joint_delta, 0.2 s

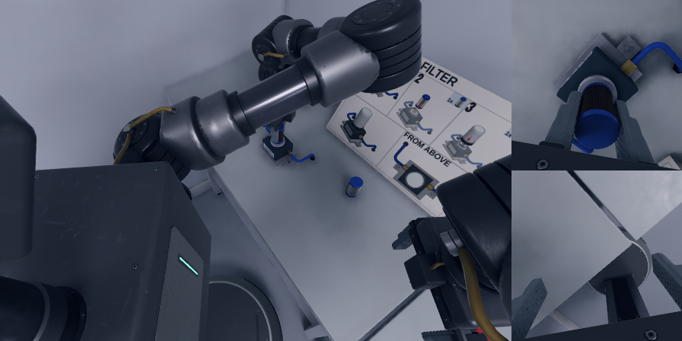R joints 129 -6 -104 90 -72 39 -173, 455 43 1109, 0 0 -100, 0 -100 0, 110. L joints 109 5 101 133 68 6 102, 300 505 933, 0 -1 -100, 50 86 -1, 33. Torso joints 700. Base. Camera 248 -18 1524, -3 56 -83, 100 -4 -6

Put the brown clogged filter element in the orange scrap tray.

R500500500501500500501500 L508498492500500511499496 B500500500
